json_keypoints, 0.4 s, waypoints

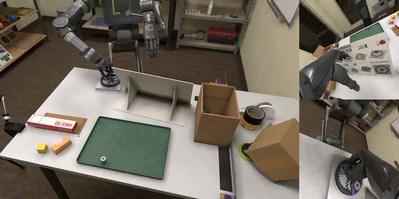R 456 -166 61, 0 0 -100, -78 62 0, 15, tips 14 32 124, 20 63 126, 4 62 125, -12 56 122, -27 57 109. L 621 82 305, 0 0 -100, -100 0 0, 96, tips 15 12 123, 21 -106 124, 4 -106 125, -13 -107 122, -28 -104 102. Base. Camera 1615 -94 871, -72 14 -67, 17 98 2
{"right": {"points": [456.8, -166.1, 181.0, 470.2, -177.0, 61.0, 442.6, -155.2, 61.1], "thumb": [14.0, 32.4, 123.8], "index": [20.2, 62.6, 125.9], "middle": [3.7, 62.2, 125.1], "ring": [-12.4, 56.2, 122.1], "little": [-27.2, 57.4, 109.2]}, "left": {"points": [621.3, 82.2, 425.0, 563.0, 82.1, 305.2, 679.0, 82.2, 304.9], "thumb": [15.0, 12.0, 123.1], "index": [21.1, -105.7, 124.2], "middle": [4.0, -106.2, 125.3], "ring": [-12.5, -106.9, 121.5], "little": [-28.1, -104.4, 102.2]}, "base": [0.0, 0.0, 0.000]}

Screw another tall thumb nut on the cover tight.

{"right": {"points": [457.3, -164.6, 181.8, 465.4, -170.9, 61.8, 450.3, -157.7, 61.8], "thumb": [22.0, 66.7, 107.4], "index": [19.8, 40.2, 116.7], "middle": [4.2, 51.8, 120.5], "ring": [-12.4, 56.1, 122.1], "little": [-27.1, 57.4, 109.2]}, "left": {"points": [621.6, 82.3, 424.9, 563.1, 82.2, 305.2, 679.1, 82.3, 304.7]}}
